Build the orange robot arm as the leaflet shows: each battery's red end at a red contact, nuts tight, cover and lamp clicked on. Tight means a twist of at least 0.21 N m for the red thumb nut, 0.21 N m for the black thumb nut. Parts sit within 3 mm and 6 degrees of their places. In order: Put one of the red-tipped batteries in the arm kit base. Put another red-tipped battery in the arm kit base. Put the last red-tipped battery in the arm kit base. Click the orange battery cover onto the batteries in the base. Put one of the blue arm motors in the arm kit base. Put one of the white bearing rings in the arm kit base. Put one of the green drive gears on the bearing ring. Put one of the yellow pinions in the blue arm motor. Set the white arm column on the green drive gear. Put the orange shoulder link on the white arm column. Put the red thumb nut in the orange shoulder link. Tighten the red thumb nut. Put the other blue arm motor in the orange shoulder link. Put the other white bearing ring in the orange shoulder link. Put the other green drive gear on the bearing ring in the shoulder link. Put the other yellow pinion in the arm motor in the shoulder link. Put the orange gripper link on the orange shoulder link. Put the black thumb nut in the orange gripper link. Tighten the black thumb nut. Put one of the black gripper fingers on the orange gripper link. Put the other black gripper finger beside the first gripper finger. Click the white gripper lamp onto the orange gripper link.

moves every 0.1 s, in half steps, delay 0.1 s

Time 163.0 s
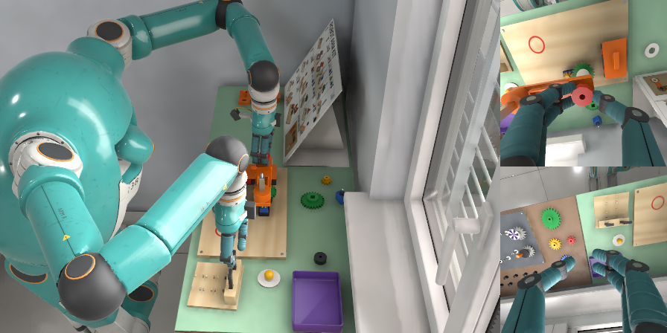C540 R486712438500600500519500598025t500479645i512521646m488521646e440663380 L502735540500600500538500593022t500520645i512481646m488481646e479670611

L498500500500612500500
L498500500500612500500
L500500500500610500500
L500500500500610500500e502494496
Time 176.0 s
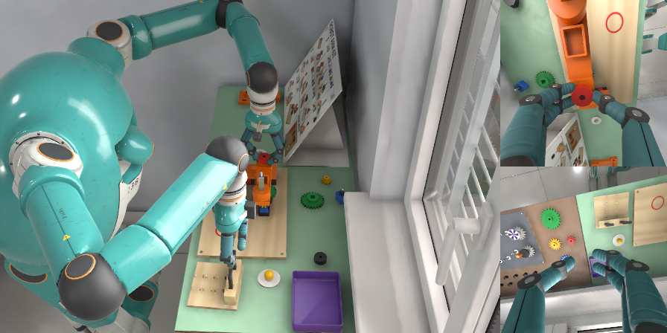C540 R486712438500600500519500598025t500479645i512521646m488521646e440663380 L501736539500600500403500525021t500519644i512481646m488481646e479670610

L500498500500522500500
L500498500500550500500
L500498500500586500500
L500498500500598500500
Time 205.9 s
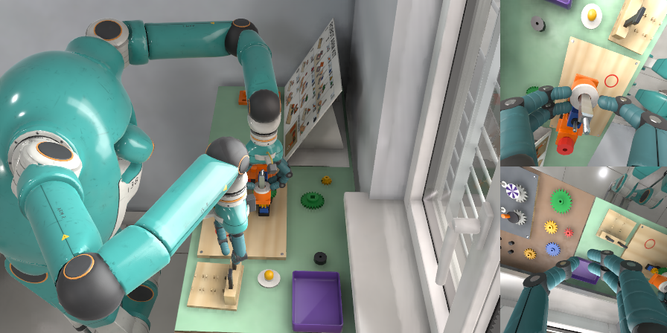C540 R486712438500600500465500594011t500485645i512513646m488514647e440663380 L500736511497600499402497480034t500528629i512476631m488477631e488677585

L515426512t500503500i500494500m500494500
L529436525
L548480541
L559530553
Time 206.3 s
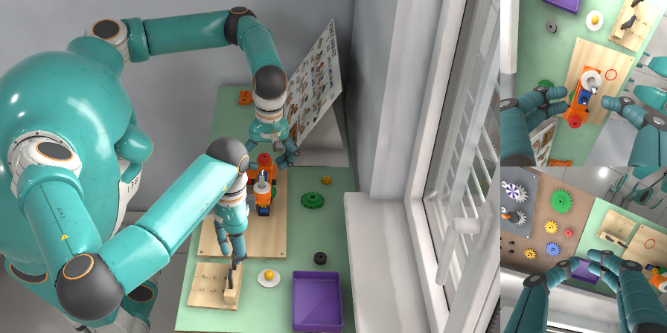C540 R486712438500600500465500594011t500485645i512513646m488514647e440663380 L505723514497600499402497480044t500532629i512471631m488471631e488669587

L561558555502500498500
L563562555
L563560553
L561560551500502498500
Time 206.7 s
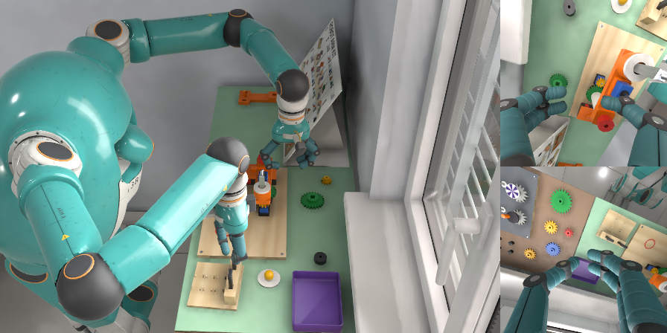C540 R486712438500600500465500594011t500485645i512513646m488514647e440663380 L518734526498600499402498480044t500532629i512470631m488470631e486674593

L559566549500502496500
L555572546
L546580539
L533584530
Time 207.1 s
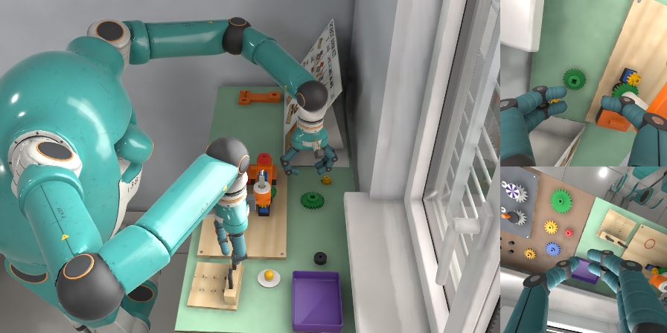C540 R486712438500600500465500594011t500485645i512513646m488514647e440663380 L531749537499600500402499480044t500532629i512470631m488470631e485681595

L518578516500500498500
L507566507
L502554502
L500540500500500498500
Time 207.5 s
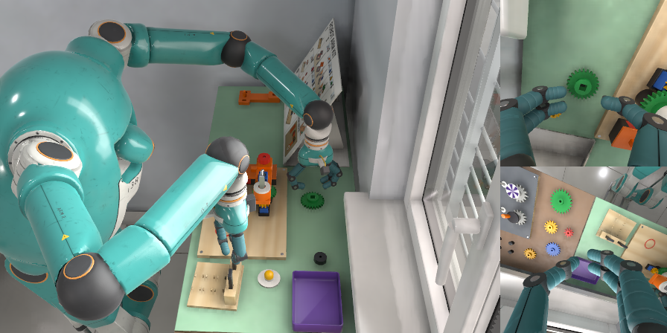C540 R486712438500600500465500594011t500485645i512513646m488514647e440663380 L534765540499600500402499480044t500532629i512470631m488470631e484689593

L500520500
hold
hold
L500500500
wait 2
L500512502t500497500i500501500m500501500
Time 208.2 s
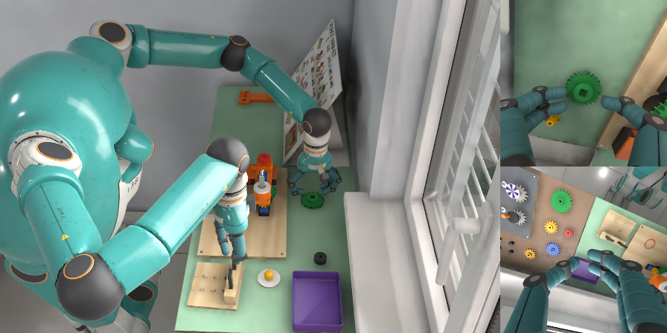C540 R486712438500600500465500594011t500485645i512513646m488514647e440663380 L534769540500600500402500480044t500532629i512470631m488470631e484692592

L500524502t500494499i500503499m500503499
L500528500t500497500i500501500m500501500
L500522500t500496499i500503499m500503499
L500516500t500502501i500500501m500500501
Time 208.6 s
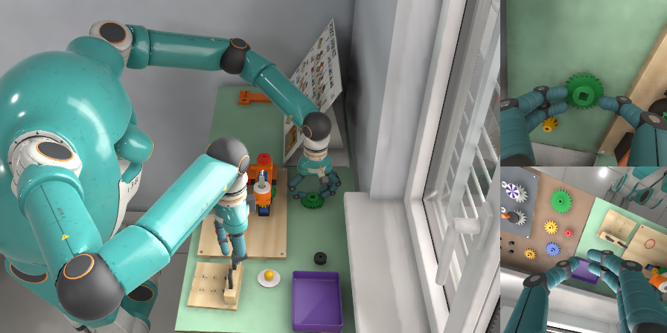C540 R486712438500600500465500594011t500485645i512513646m488514647e440663380 L534773540500600500402500480038t500527629i512472630m488472630e484694591

L500512500t500499500i500502500m500502500
L500508500t500502501i500500501m500500501
L500504500
L498504500
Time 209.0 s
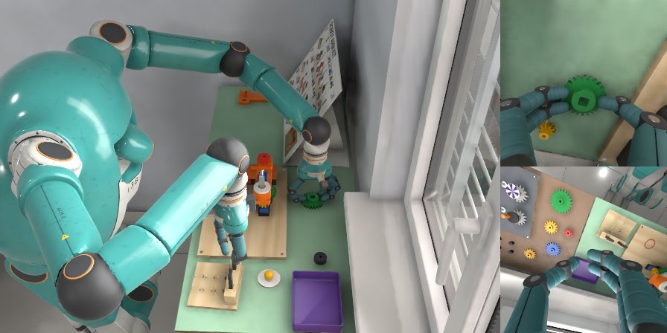C540 R486712438500600500465500594011t500485645i512513646m488514647e440663380 L534776540500600500402500480037t500527629i512473630m488473630e483695591

Li500499500
hold
R500500500
Lt500496500i500504500m500504500
L500502500t500495500m500505500
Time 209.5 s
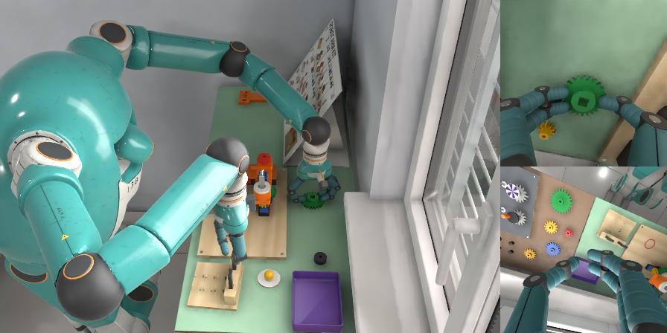C540 R486712438500600500465500594011t500485645i512513646m488514647e440663380 L534776540500600500402500480038t500528629i512473630m488473630e483695591

Li500505500
Lt500497500i500504500m500504500
Li500504501m500504501
Lt500503500i500500501m500500501
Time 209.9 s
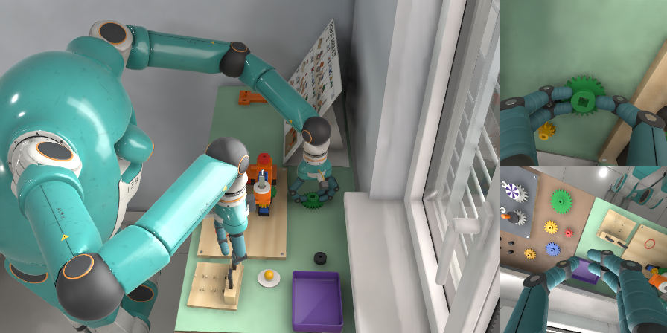C540 R486712438500600500465500594011t500485645i512513646m488514647e440663380 L534776540500600500402500480028t500523629i512478630m488479630e483695591

Lt500501500i500500499m500501500
L500498500t500498499i500501499m500501499
L498484500t500496498i500502498m500503498
L500462500t500498499i500501500m500502499
L502434500t500497500i500503500m500503500
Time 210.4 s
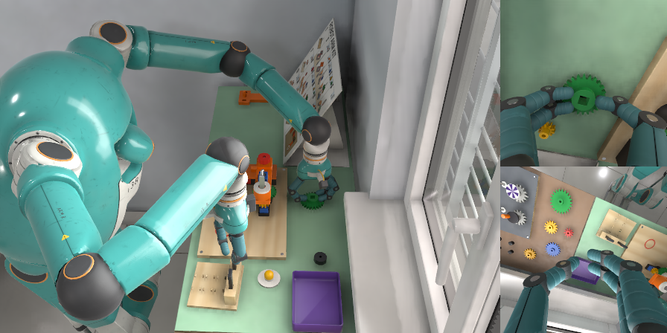C540 R486712438500600500465500594011t500485645i512513646m488514647e440663380 L534775540500600500402500481026t500523629i512480629m488480630e483694591

L500412500t500498500i500503500
L500504500t500497500i500503500m500503500
Lt500497499i500503499m500503499
Lt500497500i500503500
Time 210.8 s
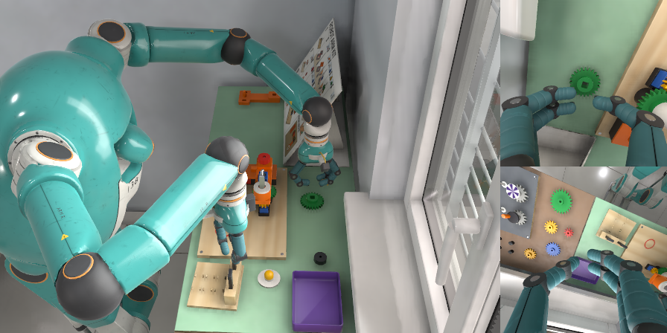C540 R486712438500600500465500594011t500485645i512513646m488514647e440662380 L534764540501600500402501480020t500520628i512483629m488483629e484689593

Lt500497500m500502500
Lt500498500
L498502500t500503502i500496502m500496502
L500482500t500512501i500487501m500487501
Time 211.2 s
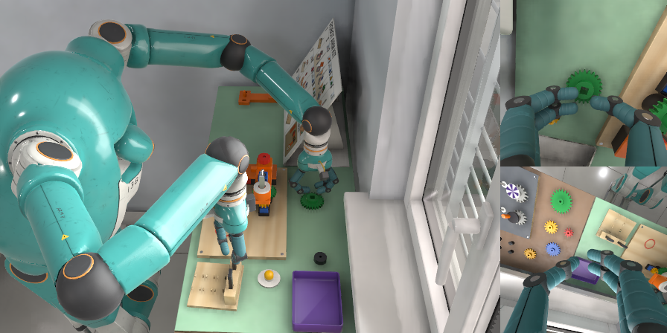C540 R486712438500600500465500594011t500485645i512513646m488514647e440663380 L534768540500600500402500480014t500517628i512485629m488485629e484691593

L500454500t500518505i500479507m500479507
L500444500t500518508i500482507m500481508
L498454500i500487507m500487507
L500472500t500506504
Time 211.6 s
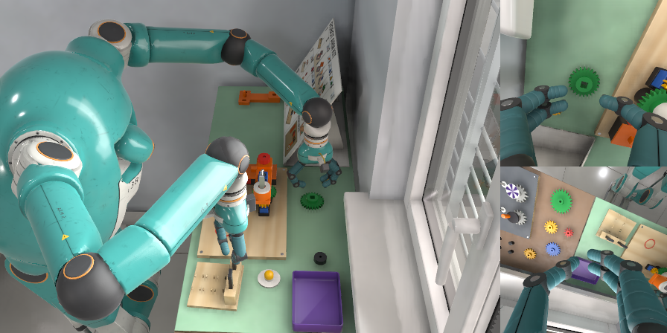C540 R486712438500600500465500594011t500485645i512513646m488514647e440663380 L534761540500600500402500481048t500533633i512468635m488468636e484687594

hold
hold
L500500500
hold
